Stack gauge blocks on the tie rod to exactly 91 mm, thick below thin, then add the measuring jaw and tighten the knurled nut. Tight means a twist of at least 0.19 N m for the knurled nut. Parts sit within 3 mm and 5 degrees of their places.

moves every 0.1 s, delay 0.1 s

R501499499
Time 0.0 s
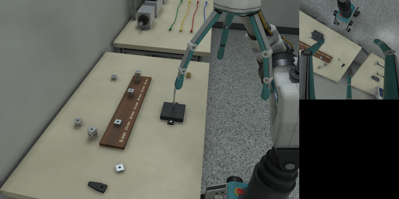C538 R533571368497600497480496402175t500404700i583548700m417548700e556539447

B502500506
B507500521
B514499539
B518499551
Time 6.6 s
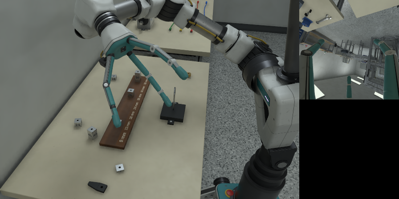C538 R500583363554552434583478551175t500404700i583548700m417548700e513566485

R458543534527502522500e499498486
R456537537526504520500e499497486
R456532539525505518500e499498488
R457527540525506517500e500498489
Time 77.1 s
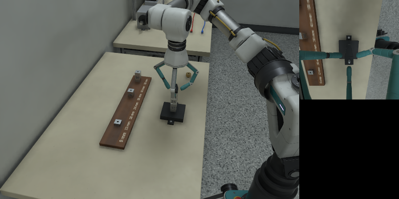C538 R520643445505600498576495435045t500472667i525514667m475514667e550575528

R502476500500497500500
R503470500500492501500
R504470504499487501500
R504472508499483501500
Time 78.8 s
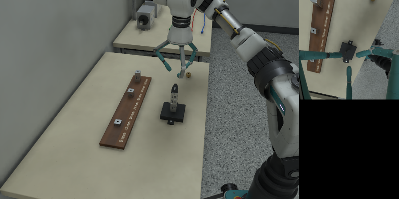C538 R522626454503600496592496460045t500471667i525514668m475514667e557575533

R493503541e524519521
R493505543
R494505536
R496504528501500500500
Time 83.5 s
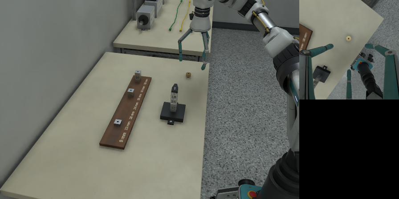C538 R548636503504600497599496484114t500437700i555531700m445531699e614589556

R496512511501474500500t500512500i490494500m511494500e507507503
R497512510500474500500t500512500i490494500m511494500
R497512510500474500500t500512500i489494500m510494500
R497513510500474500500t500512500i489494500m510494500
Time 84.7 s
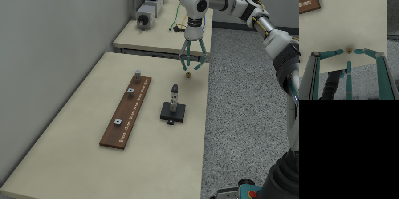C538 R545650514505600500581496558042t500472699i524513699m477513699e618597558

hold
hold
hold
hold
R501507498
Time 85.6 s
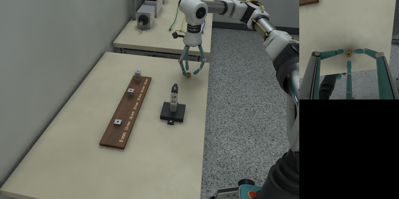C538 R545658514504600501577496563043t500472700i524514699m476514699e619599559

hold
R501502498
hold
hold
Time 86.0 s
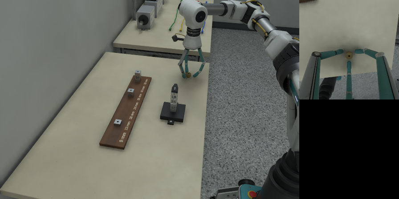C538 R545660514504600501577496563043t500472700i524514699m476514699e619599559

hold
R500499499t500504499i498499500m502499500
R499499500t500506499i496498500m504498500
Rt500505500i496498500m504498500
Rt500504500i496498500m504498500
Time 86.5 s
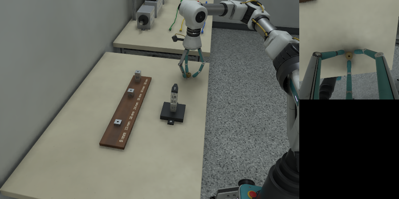C538 R545661514504600501577496563036t500477699i521513699m479512699e619599559

Rt500504500i496498500m504498500
Rt500505500i496498500m504498500
Rt500504500i496497500m504498500
Rt500504500i496497500m504498500
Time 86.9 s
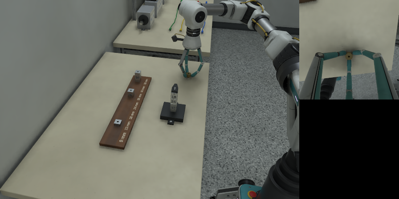C538 R544661514504600501577496563024t500482699i516510699m484510699e619599559

Rt500505500i496498500m504497500
Rt500501500i499499500m501499500
R501497498t500505498i494496497m506496497
R501489497500499500500t500509496i488493495m512493495
R499479494500497500500t500511496i486492495m514491495
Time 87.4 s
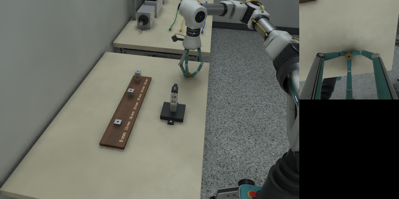C538 R544661514504600501577496563020t500484699i514508699m485509699e619599559

R496472485500492500500
R492469475500485500500m514491495
R489471467500480500500
R487474463500477500500i488493495
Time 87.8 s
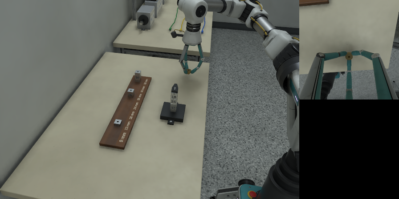C538 R543653510504600501571496570019t500485699i513508699m485509699e616597558

R487477461500475500500
R488479461500475500500e469484489
R489479461500474500500e470484487
R489479462500474500500e472483487
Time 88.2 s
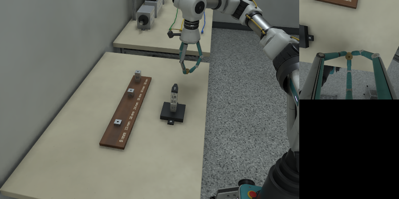C538 R539646499504600503550496586019t500485699i513507699m485509699e605591554

R489480463500474500500
R489481465500475500500
R490481465499475500500
R491481466499475500500
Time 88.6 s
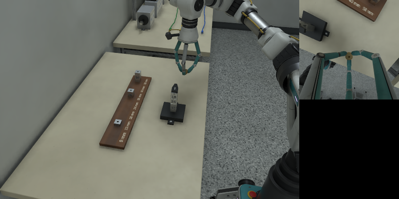C538 R535640489503600504525496597019t500485699i513507699m485509699e595586550

R490482466499474500500t500509497i488494496
R490483466500474500500
R489483466500474500500
R489482466500475500500e476487480
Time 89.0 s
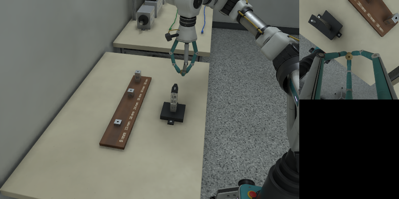C538 R531635479502600504497496600019t500485699i513508699m485509699e587582544

R490482465500475500500e475488478
R491480464500475501500e477487478
R490480462500474501500
R489478462500474501500
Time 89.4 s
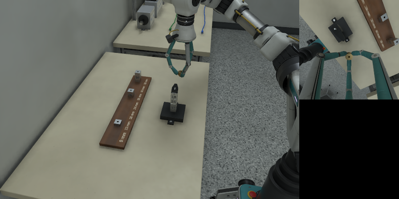C538 R528631470502600504474496596019t500485699i513508699m485509699e578578537

R488479460500474500500m515492494
R487481459500475500500e476485469
R487486459500476500500e480482469
R488492461500479500500e484484473
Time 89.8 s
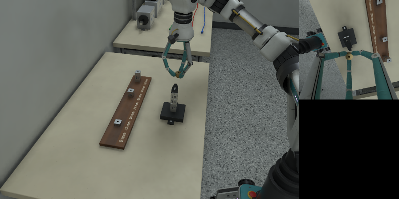C538 R523624457500600504446496584019t500485699i513508699m485509699e570574528

R491502470500483500500
R494510480499486500500
R497510490500482501500
R500507495499473501500
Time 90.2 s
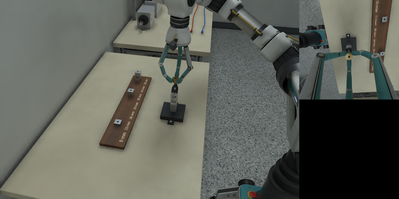C538 R520625448499600504431496572019t500485699i513508699m485509699e565570520

R501502497500459501500
R501501498500448500500e494512503
R501500499500440500500e499505501
R501499499500437500500e500502501
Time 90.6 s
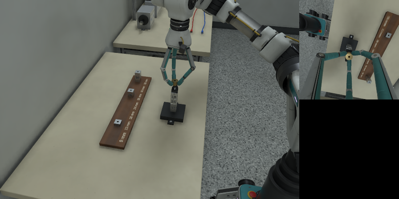C538 R519626448497600503407496537019t500485699i513508699m485509699e563574520

R501499499500436500500i487495495
R501499499501437500500e496507500
R502499499501443500500
R501499499501452500500
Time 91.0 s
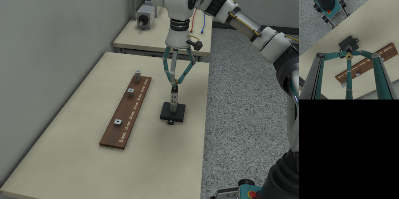C538 R518626447496600501405496471019t500485699i513508699m485509699e563575520

R501499499500468500500
R501498499500482500500
hold
hold
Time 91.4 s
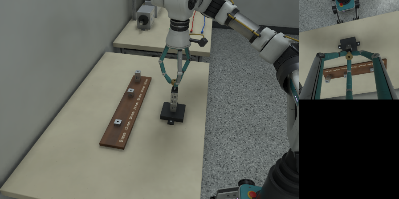C538 R518626447496600499420496440019t500485699i513508699m485509699e561577520

R501499498
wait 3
R502500499
R503502499
R504504499
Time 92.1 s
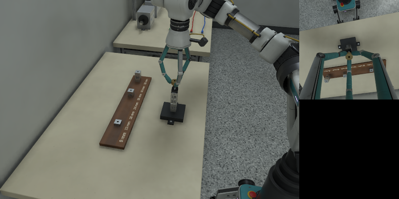C538 R518626447496600499421496439019t500485699i513508699m485509699e561577520

R504506499500500501500
R503506498
R501506498
R501505498
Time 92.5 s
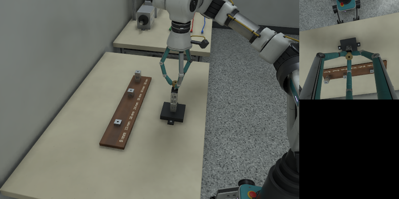C538 R519628447495600499421496439019t500485699i513508699m485509699e561578521

R500505499
R501504499
R501503499t499508498i488494496
hold
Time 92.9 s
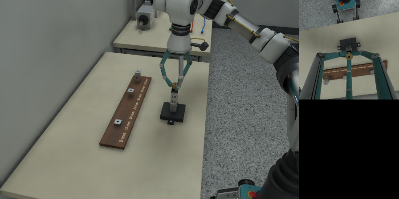C538 R519630447495600499421495439019t500485699i513508699m485509699e561579521

hold
R501499499
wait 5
R501499498500508500500t499510497i485493495m520490493
R501499498500519500500t499515495i478489491m525487489
R501499498500538500500t499516494i477489490m526486488
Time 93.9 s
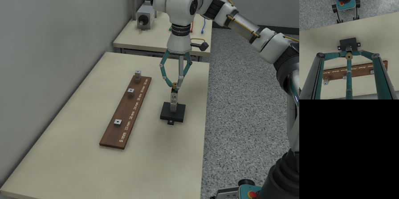C538 R519630447495600499420495440019t500486699i513508699m485509699e561579522

R501499498500554500500t499516494e505491501
R501499499500566500500t499516495m525485489
R501499499499572500500t499515495
R501499499499574500500e510486503
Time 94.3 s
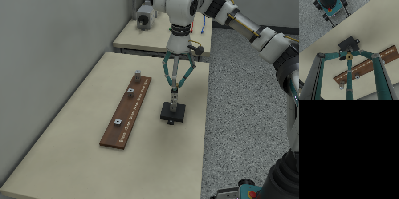C538 R519630447495600501404495474018t500486698i513507699m486510699e562576521

R502499499499575500500
R502498499500576500500t499515495i476490491m525483489
R502499500500576500500e510485501
R502499500500576500500t499514495i475490490m524482488
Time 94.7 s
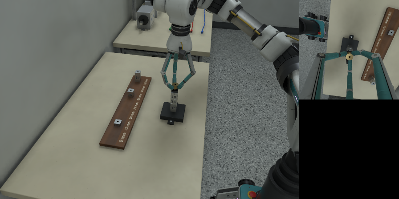C538 R520630447497600504413496550018t500487698i514507699m487511699e565572521

R503499500500575500500
R503499500499575500500t499514495i474492490m523482488e510484498
R503499500499575500500
R504499499499576500500
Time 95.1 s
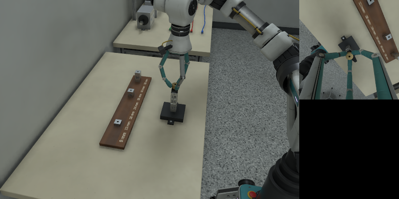C538 R521630447501600504486496599018t500486698i515507699m488510698e568567521

R504499499500576500500e510482495
R504499499500576500500e511481495
R504499498500575500500t499516495i473494490e511480493
R504499498499575500500m522483490e511482494
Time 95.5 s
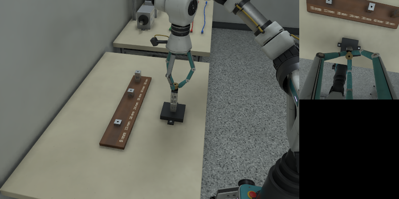C538 R521630446503600502562497579018t500485699i515507699m488509698e571561520

R503499498499575500500e512481493
R502498498499576500500t499518494i478489491m519484491
R503498498499576499500
R502498498499576499500
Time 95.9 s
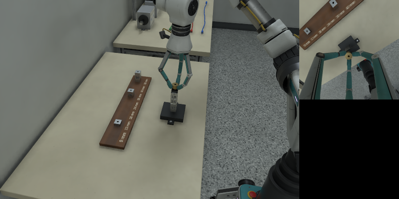C538 R521630445503600498599497510017t500484699i510510698m487507698e575554517

R502499498499575500500i481488491m520486490e506490495
R502498498500575500500e502495497
R502498498500575500500t499519493i482487491m521486490e501498499
R501498498499576500500t499519493i483486491e498502500
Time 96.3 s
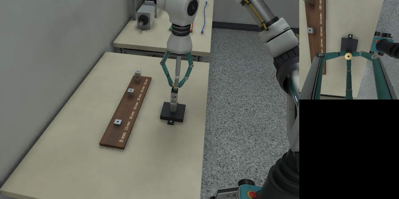C538 R520630445501600496576497436017t500483699i509509698m487507698e578550515

R502498498499576500500
R502498499499576500500t499519494i484485492
R502498499499572500500
R502498499500553500500t499518494i484484491m522485490
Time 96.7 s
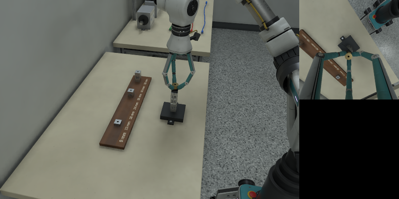C538 R519630445497600496506496400017t500484699i510509698m486508698e579548514

R502498499500531500500t499519494i484483491
hold
hold
Rt499518494i484482491
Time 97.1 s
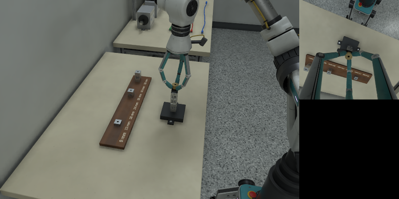C538 R518630446495600498463496407017t500484699i510509698m487508698e581545512

hold
Rt499514496i488487494m516488493
R502498499500494499500t500505499i496495498m506496498
R501499499500486499500t500499500i500501500m499500500
R501499499500468499500t500499500i501501500m499500500
